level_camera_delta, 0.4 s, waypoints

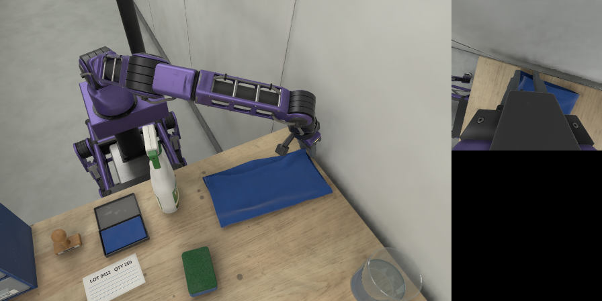R 240 723 551, 30 93 23, 60 0 -80, 28. Camera 751, 0 80 60, 100 0 0

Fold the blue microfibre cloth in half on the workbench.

R493467502
